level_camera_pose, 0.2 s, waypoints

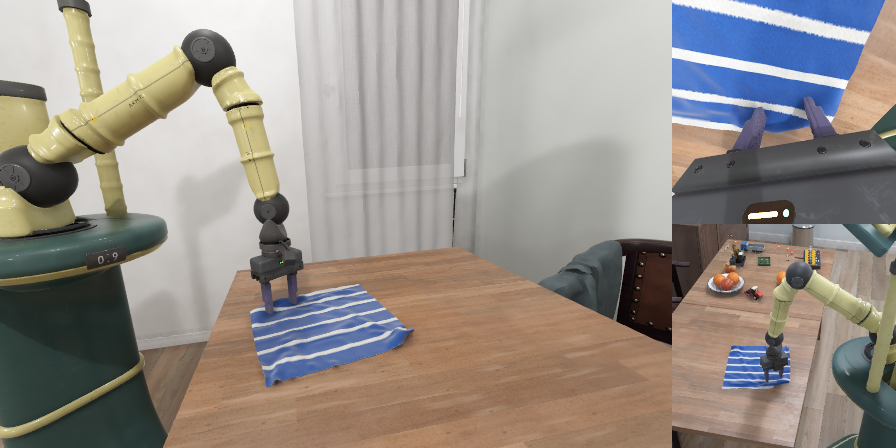R -145 318 647, 0 100 1, -73 1 -68, 54. Camera 339, -1 21 98, 100 5 0
R464579412500600501427501432054

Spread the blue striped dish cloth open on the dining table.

R464581412
